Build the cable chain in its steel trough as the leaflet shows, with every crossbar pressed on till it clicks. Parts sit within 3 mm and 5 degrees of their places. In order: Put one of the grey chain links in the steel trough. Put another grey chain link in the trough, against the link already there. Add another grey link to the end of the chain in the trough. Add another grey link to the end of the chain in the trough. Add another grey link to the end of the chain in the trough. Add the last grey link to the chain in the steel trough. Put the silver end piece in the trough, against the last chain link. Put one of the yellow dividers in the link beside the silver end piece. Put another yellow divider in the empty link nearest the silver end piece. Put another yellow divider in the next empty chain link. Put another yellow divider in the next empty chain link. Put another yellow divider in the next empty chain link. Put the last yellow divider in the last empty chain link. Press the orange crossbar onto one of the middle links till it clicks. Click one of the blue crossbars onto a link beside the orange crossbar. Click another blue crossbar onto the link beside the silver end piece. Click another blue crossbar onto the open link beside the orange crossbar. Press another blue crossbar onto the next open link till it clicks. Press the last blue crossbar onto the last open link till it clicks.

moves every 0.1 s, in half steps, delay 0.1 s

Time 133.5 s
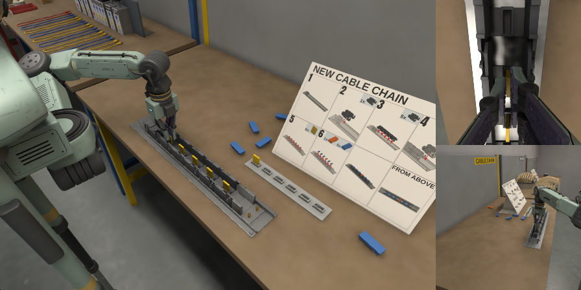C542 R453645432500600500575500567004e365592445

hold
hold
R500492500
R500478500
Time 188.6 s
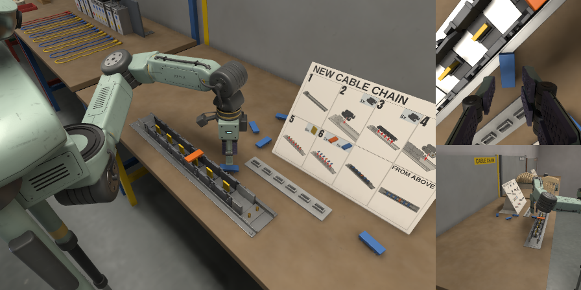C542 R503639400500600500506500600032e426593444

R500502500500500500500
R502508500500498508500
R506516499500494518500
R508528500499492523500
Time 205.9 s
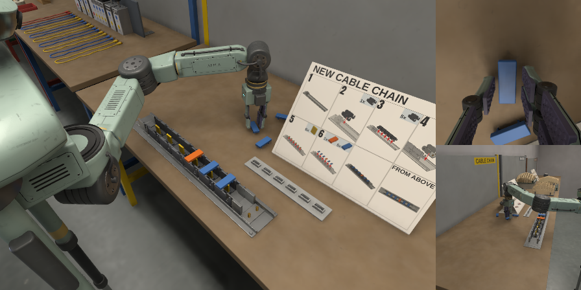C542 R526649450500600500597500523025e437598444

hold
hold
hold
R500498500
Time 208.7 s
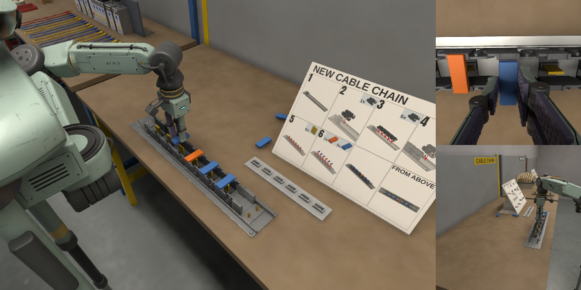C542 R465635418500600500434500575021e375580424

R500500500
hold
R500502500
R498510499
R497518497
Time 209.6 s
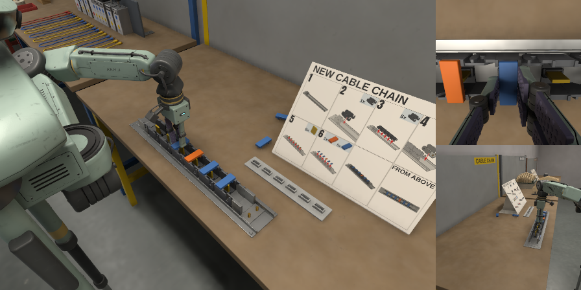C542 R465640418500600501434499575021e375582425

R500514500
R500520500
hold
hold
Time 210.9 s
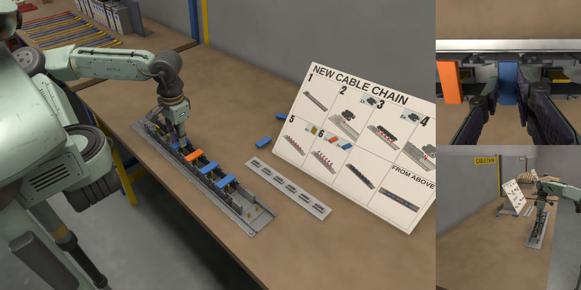C542 R465640418500600501434499575021e375581424

R500508500
R500502500500500500511
hold
hold
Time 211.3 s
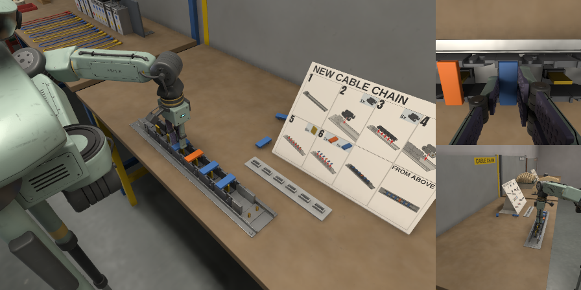C542 R465641418500600501434499575026e375581425

hold
R502498500
R508488500
R521476503
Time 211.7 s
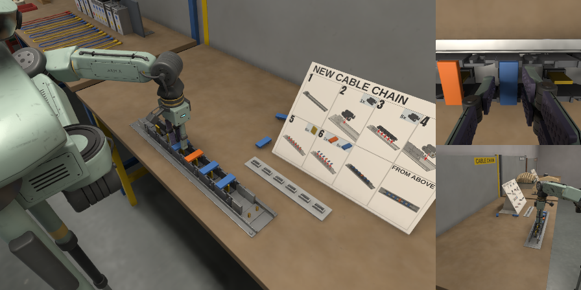C542 R465640418500600501434499575032e375581425

R549474509
R575482513500500500503e580506549
R592490515e596516555
R596498516500502500500e599502542
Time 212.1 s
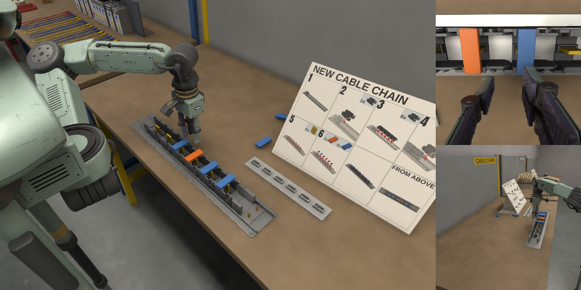C542 R480635420500600500434500575035e391581434

R598500515e600490529
R600500515e596492522
R600500515e596494516
R603500516e595496510
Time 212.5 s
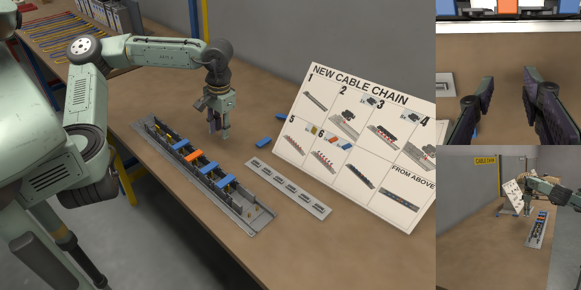C542 R502635424499600500435499576035e414579439

R601500517e596502505
R601502517501502498500e593504500
R590506515
R581510513
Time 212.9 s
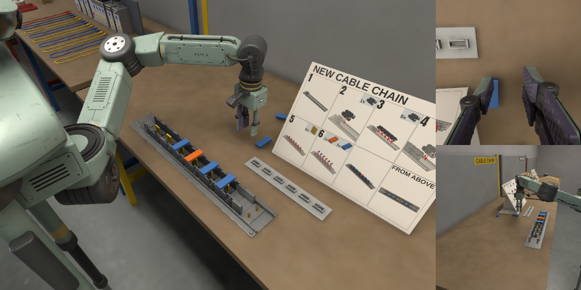C542 R524636427499600500435499576035e435580439

R556518511
R531522507
R513514503
hold
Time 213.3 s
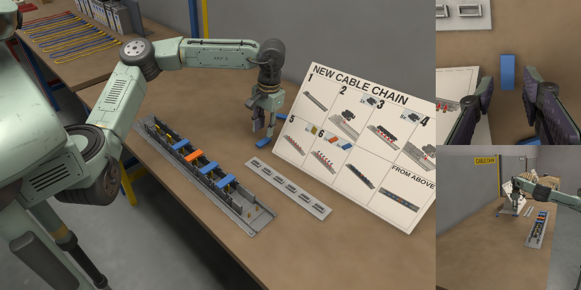C542 R532639428499600500435499576035e443583439

hold
hold
R499512502500500500496
R499526502500502500500
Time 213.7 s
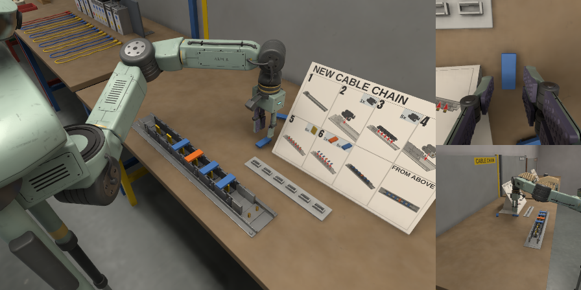C542 R532640429500600501435499576035e443584439

R499536502e495512505
R498538500500502498500e497512505
R500530500e497512505
R500522500
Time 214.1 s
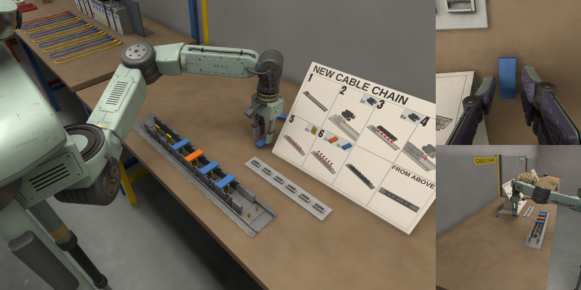C542 R532648429500600500437500577031e442587440

R500510500
R500504500
hold
R500500500500500500469
hold
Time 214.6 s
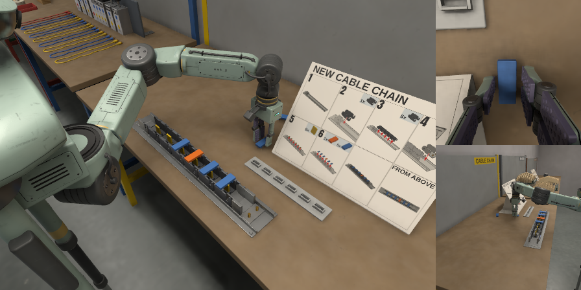C542 R532650429501600500436500577031e442587440

hold
hold
hold
hold
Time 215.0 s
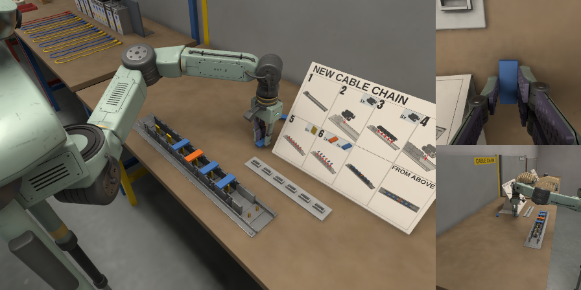C542 R532650429501600500436500577021e442587440

R498490500
R494474499
R488456501
R484438500e486468491
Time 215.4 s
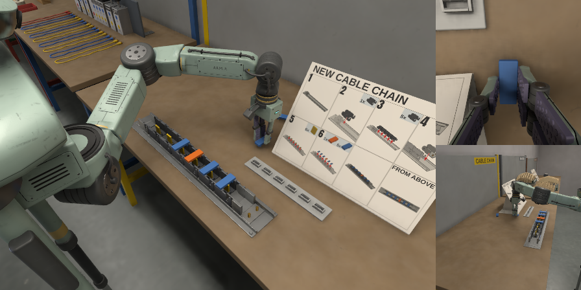C542 R531646429501600500436500577021e441585440

R471436501e475464492
R455448501
R433464504
R415480504499498502500
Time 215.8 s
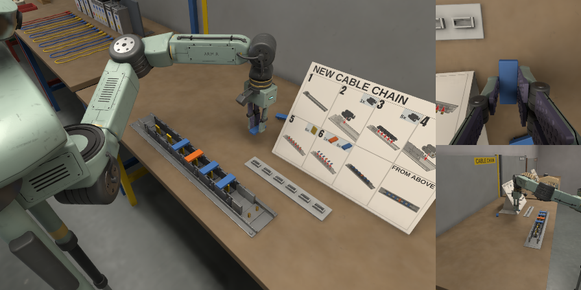C542 R523633429501600501436500577021e431579439

R402492503e407492498
R398498504e400496494
R396500505498498500500e398504488
R396500505e395508482
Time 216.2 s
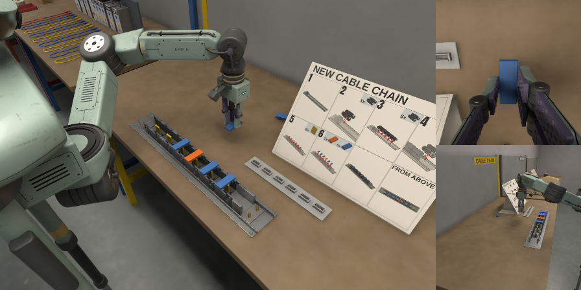C542 R502631430501600501436500577021e409579438

R396500505499498502500
R398502504
R398502504
R396502505500498502500e403518458
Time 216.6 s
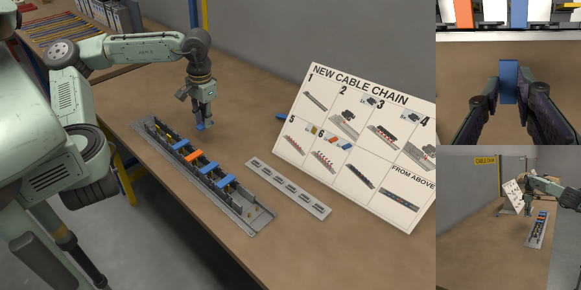C542 R479631431501600500435500576021e386582432

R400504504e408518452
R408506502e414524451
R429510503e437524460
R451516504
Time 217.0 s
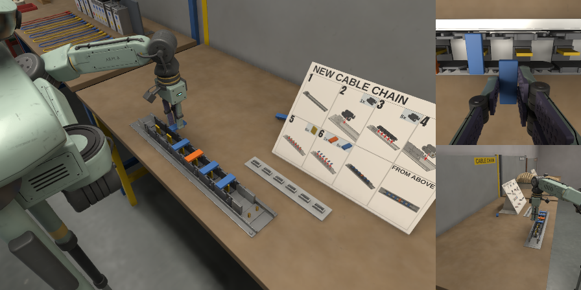C542 R458632431501600501434500575021e367587421

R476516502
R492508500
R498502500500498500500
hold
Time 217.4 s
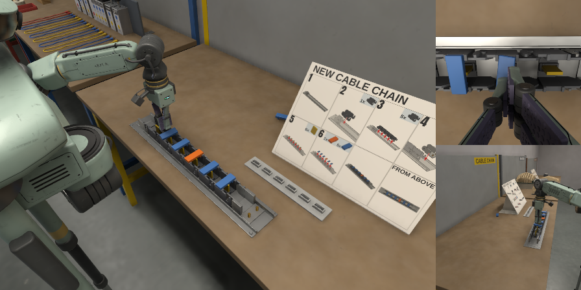C542 R453635431500600501434500575000e365589419

hold
R500500500500500500536
hold
hold
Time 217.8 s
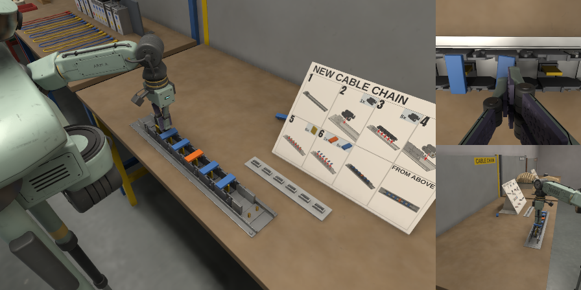C542 R453634432500600501433500575000e365589419

hold
hold
hold
hold
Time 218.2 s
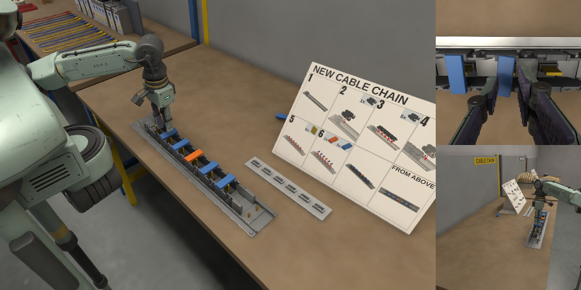C542 R453634432500600501433500575032e365589419

hold
hold
hold
R503504497507506502500
R504510493516512506500
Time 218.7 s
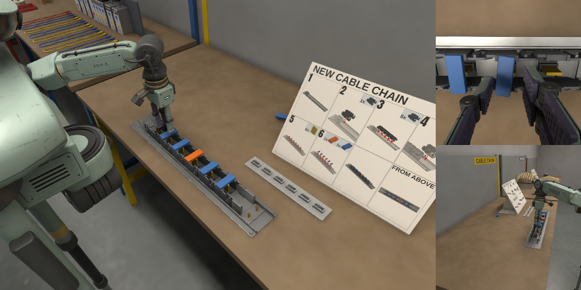C542 R453635431500600503435498576036e365589420

R506514492520514507500
R506516492518512508500
R503518495512508505500
R500518500
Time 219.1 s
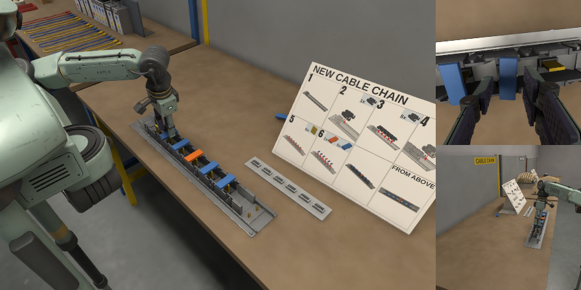C542 R454638430495599516442485580036e367587421

R500510502
hold
R500500500
R500500500500500500464
hold
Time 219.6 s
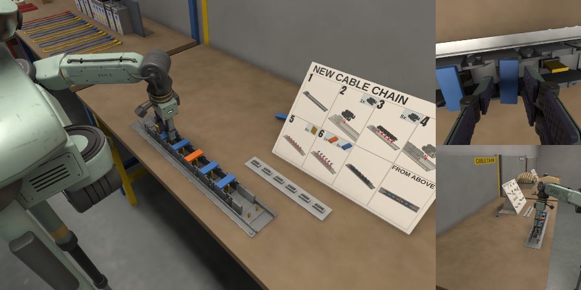C542 R454640430495599516442485580036e367587421

hold
hold
hold
hold
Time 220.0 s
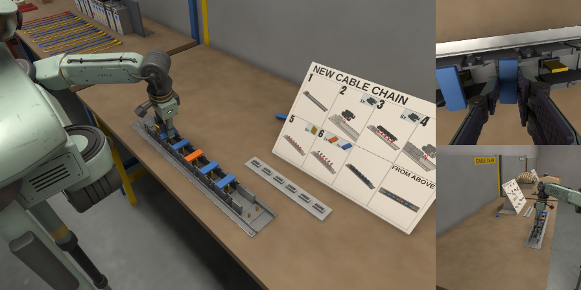C542 R454640430495599516442484580021e367587421

R500498500
R500490498
R500482498498498499500
R497480503489492497500
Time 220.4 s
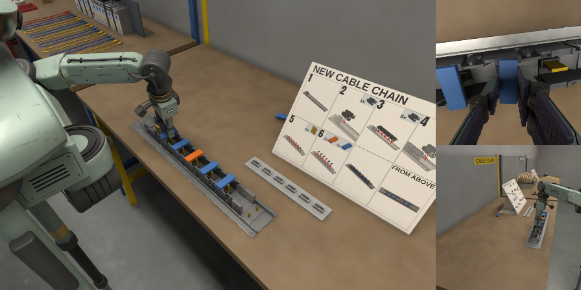C542 R454638430495599516442485580021e367587421

R494484508480486495500
R494490508480486493500e488510493
R495492505484490494500
hold
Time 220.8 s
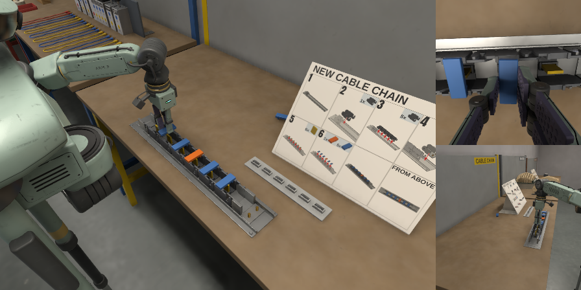C542 R453635431499600502435498576021e365589420

R500500502498498499500
hold
R500500500
hold
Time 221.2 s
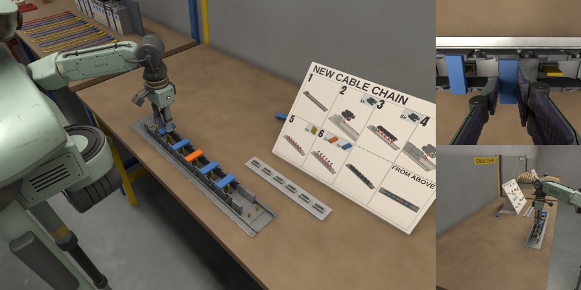C542 R453635431500600500434500575021e365589420

R501510498
R503520497500500502500
R504520499
R502518500
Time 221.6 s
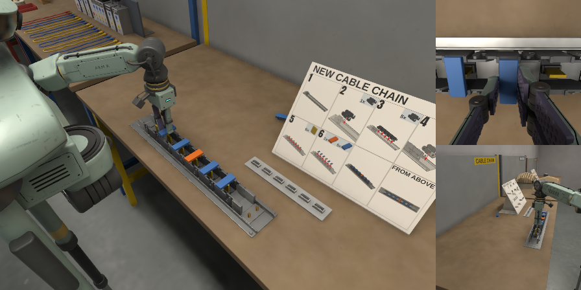C542 R454638431499600500434499575021e365590420

R500518500
R498516500
R498516500
R500520500
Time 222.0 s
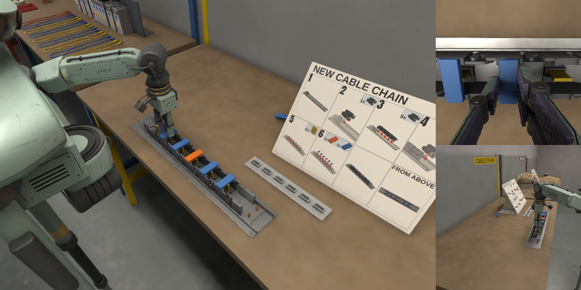C542 R453640431500600500434500575021e365592421

R502516500
hold
R502508500
R500502500
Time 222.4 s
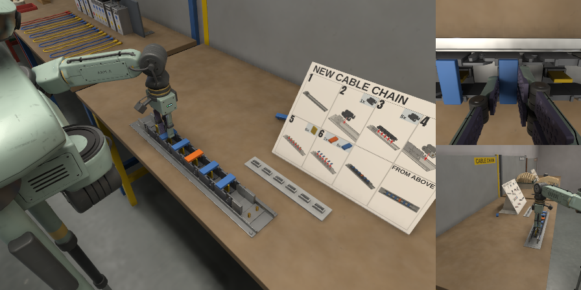C542 R453641431499600500433499575021e365592421

R500494500
R502488500
R502488500
hold
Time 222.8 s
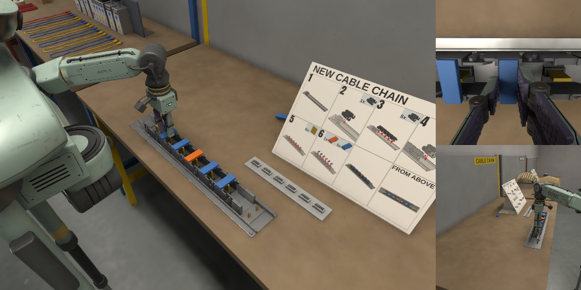C542 R454639431499600500434499575021e365591421

hold
hold
R500506500
R502512500
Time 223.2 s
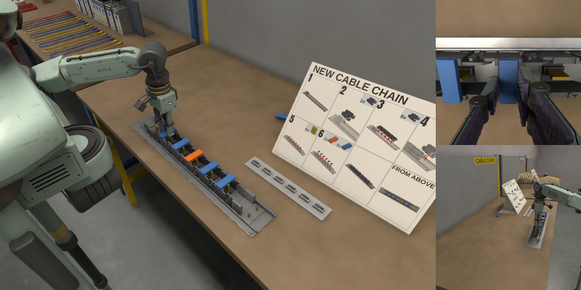C542 R454639431499600501434499575021e365592421

Re498500499
R500502500500500498511
hold
hold
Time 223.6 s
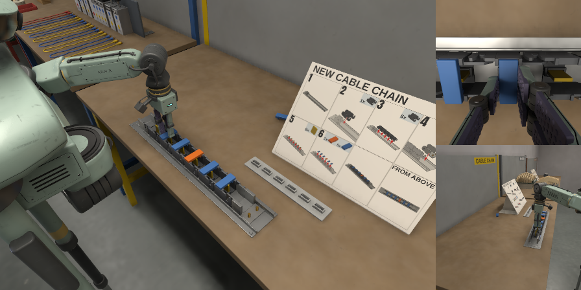C542 R454641431500600500434500575025e365592420

hold
R500498500
R500488500
R504476501500502500500
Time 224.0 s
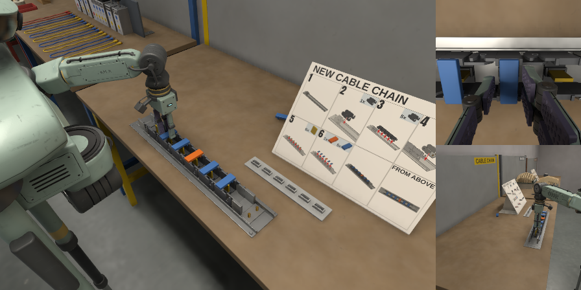C542 R454640431500600500434500575032e365592420

R520476505500506500500
R538482511500512502514
R562490518500520502500e560484543
R582496523500528500500e576492551
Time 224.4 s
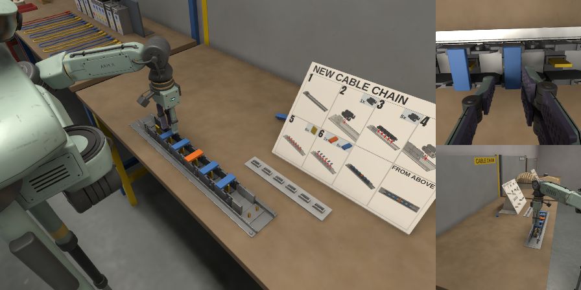C542 R460635433499600501439499579036e373589426

R595498528500532500500e591496554
R598500530500532500500e592498548
R600500531500532498500e594500541
R598500530501532498500e595504535
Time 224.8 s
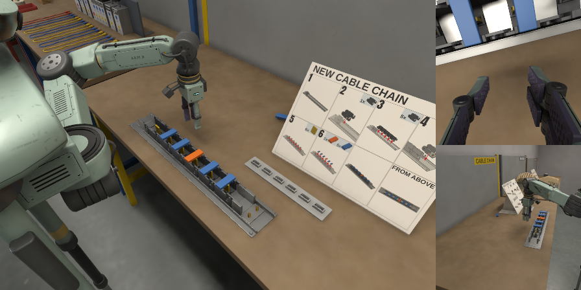C542 R481635439499600500459500591046e395588437

R598500532502534500500e593506529
R600500531501534498500e600506523
R600502529501534498500e596506516
R600500529501534498500e597506509
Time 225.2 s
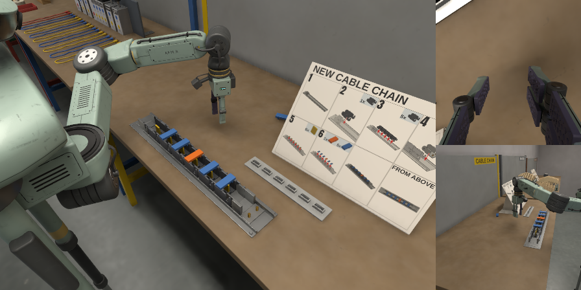C542 R502635446499600499484500599046e417589442

R600500531502534500500e599508503
R600500531502534500500e600508496
R598502532501532498500e600506490
R598500532501532498500e603508483
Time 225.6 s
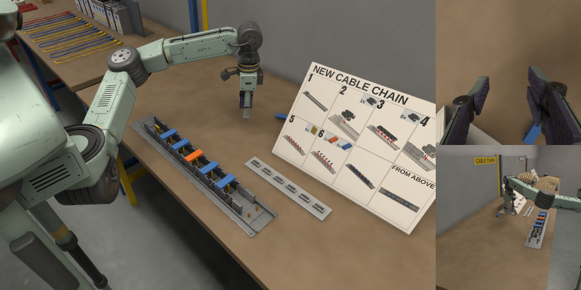C542 R524635453499600499510501600046e440591442

R598502532504532499500e605506474
R598504530503532497500e605504466
R590510530501530498500
R576518527501526498500
